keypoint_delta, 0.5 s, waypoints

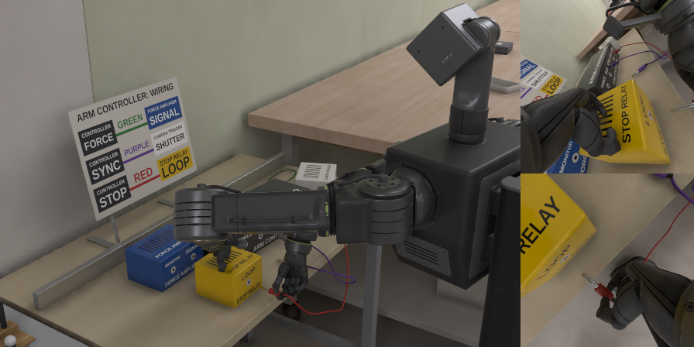R 28 878 1329, -48 50 -72, 27 87 42, 2, tips 15 28 89, 15 48 91, 5 38 53, -8 36 47, -18 35 43. L -93 826 1396, 2 99 14, -16 14 -98, 14, tips 14 -21 90, 14 -58 91, 5 -37 62, -8 -34 56, -18 -33 50. Base. Camera 1736, 0 39 92, 100 1 0

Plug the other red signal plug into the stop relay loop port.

R468502523502503500500495496t502514493i503486492m500499500r500499500l501499500 L499509500501500496502499504t497505504i500500500m500500501r500500500l500500500 B500500500
